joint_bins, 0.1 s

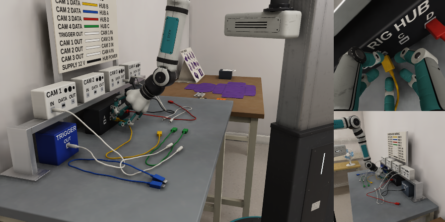R joints -73 73 96 -147 38 -8, 326 581 52, 52 53 -67, -48 -47 -74, 41, tips 0 -29 146, 27 -9 146, 17 23 146, -17 23 146, -27 -9 146. Torso joints 930. Base. Camera -718 922 401, 85 -45 -29, -47 -88 0

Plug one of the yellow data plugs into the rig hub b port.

128 128 128 129 128 128 40 128 131 128 126 129 128 126 126 128 130 126 128 131 129 128 128 128 128 128
